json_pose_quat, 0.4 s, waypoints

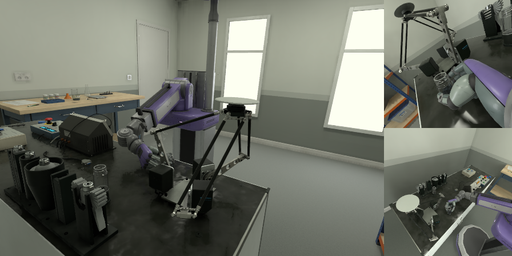R 513 296 43, -53 76 -37, 82 57 0, 32, tips 19 22 122, 22 71 123, 2 67 125, -8 28 65, -17 31 57. Camera 1115 765 400, -82 -50 -27, -53 85 4
{"arm": {"position": [0.513, 0.296, 0.043], "rotation": [0.495, -0.384, -0.734, -0.260], "gripper": 0.032, "thumb": [0.019, 0.022, 0.122], "index": [0.022, 0.071, 0.123], "middle": [0.002, 0.067, 0.125], "ring": [-0.008, 0.028, 0.065], "little": [-0.017, 0.031, 0.057]}}

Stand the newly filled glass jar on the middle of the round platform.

{"arm": {"position": [0.512, 0.297, 0.049], "rotation": [0.491, -0.390, -0.733, -0.263], "gripper": 0.017, "thumb": [0.018, 0.055, 0.110], "index": [0.022, 0.061, 0.121], "middle": [0.005, 0.044, 0.115], "ring": [-0.008, 0.028, 0.064]}}
